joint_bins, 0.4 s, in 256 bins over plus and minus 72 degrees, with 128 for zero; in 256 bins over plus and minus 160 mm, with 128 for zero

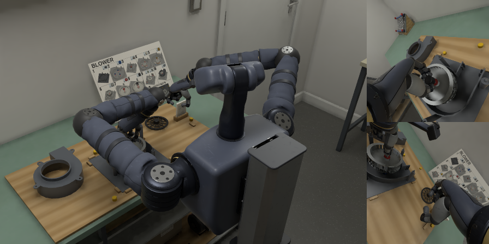R joints 124 54 -125 110 94 -43 21, 542 -196 184, 0 0 -100, 83 56 0, 18, tips 17 23 106, 17 70 108, 6 43 74, -10 40 66, -21 39 60. L joints 97 11 -100 92 75 -111 142, 527 56 130, 0 0 -100, -43 -90 0, 20, tips 15 -28 124, 24 -64 125, 6 -64 125, -10 -43 56, -22 -42 51. Torso joints 630. Base. Camera -538 649 1050, 64 -52 -57, -62 -79 2

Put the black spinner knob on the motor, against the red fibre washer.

128 128 128 128 128 128 128 50 128 128 128 128 128 128 128 128 128 128 128 128 128 128 128 129 127 125 127 130 131 129 16 128 128 128 128 128 128 128 128 128 128 128 128 128 128 128 128 128 128 128
